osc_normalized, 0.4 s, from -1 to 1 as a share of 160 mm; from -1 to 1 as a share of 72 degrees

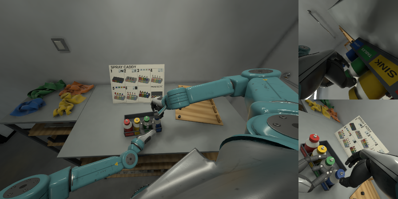R 383 -268 168, -1 -1 -100, 99 -12 0, 44, tips 14 18 124, 24 77 125, 7 78 125. L 399 -210 109, 91 -41 -9, 41 91 0, 24, tips 14 -20 124, 15 -73 125, 6 -44 70. Base. Head -32 45. Camera 115 -44 616, 60 -38 -70, -54 -84 0

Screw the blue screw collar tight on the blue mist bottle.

[-0.004, -0.003, -0.009, 0.003, 0.009, 0.519, 0.09, 0.000, 0.000, 0.000, 0.000, 0.000, 0.000, 0.000, 0.000, 0.000, -0.255, -0.038, 0.013, 0.000, 0.000, 0.007, 0.49, 0.000, 0.000, 0.000, 0.000, 0.000, 0.000, 0.001, 0.001, 0.007, 0.000, 0.000, 0.000, 0.000, 0.000]
